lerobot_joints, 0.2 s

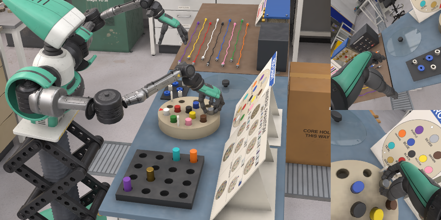R joints 96 10 -83 63 66 -63 33, 652 59 63, -1 0 -100, 92 40 -1, 22, tips 15 27 124, 24 64 125, 6 66 125, -10 43 56, -22 42 51. L joints 100 100 -68 116 85 -78 25, 429 445 182, 0 0 -100, -99 -13 0, 96, tips 15 12 123, 21 -106 124, 4 -106 125, -13 -107 122, -28 -104 102. Torso joints 230. Base. Camera 849 -1539 1039, -20 83 -52, 98 20 -5
{"right_j1.pos": 95.9, "right_j2.pos": 9.6, "right_j3.pos": -83.1, "right_j4.pos": 63.0, "right_j5.pos": 65.9, "right_j6.pos": -63.2, "right_j7.pos": 33.5, "right_grip.pos": 23, "right_thumb_x.pos": 15.0, "right_thumb_y.pos": 27.1, "right_thumb_z.pos": 123.9, "right_index_x.pos": 24.0, "right_index_y.pos": 63.6, "right_index_z.pos": 125.1, "right_middle_x.pos": 5.8, "right_middle_y.pos": 65.6, "right_middle_z.pos": 125.1, "right_ring_x.pos": -10.0, "right_ring_y.pos": 43.3, "right_ring_z.pos": 56.0, "right_little_x.pos": -21.8, "right_little_y.pos": 41.8, "right_little_z.pos": 51.0, "left_j1.pos": 99.8, "left_j2.pos": 99.9, "left_j3.pos": -67.8, "left_j4.pos": 116.2, "left_j5.pos": 85.3, "left_j6.pos": -77.9, "left_j7.pos": 24.6, "left_grip.pos": 100, "left_thumb_x.pos": 15.0, "left_thumb_y.pos": 12.0, "left_thumb_z.pos": 123.1, "left_index_x.pos": 21.1, "left_index_y.pos": -105.7, "left_index_z.pos": 124.2, "left_middle_x.pos": 4.0, "left_middle_y.pos": -106.2, "left_middle_z.pos": 125.3, "left_ring_x.pos": -12.5, "left_ring_y.pos": -106.9, "left_ring_z.pos": 121.5, "left_little_x.pos": -28.1, "left_little_y.pos": -104.4, "left_little_z.pos": 102.2, "t1.pos": 230.3, "forward.pos": 0.0, "left.pos": 0.0, "turn_left.pos": 0.0}

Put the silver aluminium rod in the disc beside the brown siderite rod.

{"right_j1.pos": 95.9, "right_j2.pos": 9.6, "right_j3.pos": -83.1, "right_j4.pos": 63.1, "right_j5.pos": 65.9, "right_j6.pos": -63.2, "right_j7.pos": 33.5, "right_grip.pos": 33, "right_thumb_x.pos": 15.0, "right_thumb_y.pos": 24.1, "right_thumb_z.pos": 123.9, "right_index_x.pos": 23.9, "right_index_y.pos": 69.9, "right_index_z.pos": 125.1, "right_middle_x.pos": 5.8, "right_middle_y.pos": 69.8, "right_middle_z.pos": 125.1, "right_ring_x.pos": -10.0, "right_ring_y.pos": 43.3, "right_ring_z.pos": 59.0, "right_little_x.pos": -21.8, "right_little_y.pos": 41.8, "right_little_z.pos": 54.0, "left_j1.pos": 99.8, "left_j2.pos": 99.9, "left_j3.pos": -67.8, "left_j4.pos": 116.2, "left_j5.pos": 85.3, "left_j6.pos": -77.9, "left_j7.pos": 24.6, "left_grip.pos": 100, "left_thumb_x.pos": 15.0, "left_thumb_y.pos": 12.0, "left_thumb_z.pos": 123.1, "left_index_x.pos": 21.1, "left_index_y.pos": -105.7, "left_index_z.pos": 124.2, "left_middle_x.pos": 4.0, "left_middle_y.pos": -106.2, "left_middle_z.pos": 125.3, "left_ring_x.pos": -12.5, "left_ring_y.pos": -106.9, "left_ring_z.pos": 121.5, "left_little_x.pos": -28.2, "left_little_y.pos": -104.4, "left_little_z.pos": 102.2, "t1.pos": 230.3, "forward.pos": 0.0, "left.pos": 0.1, "turn_left.pos": 0.0}
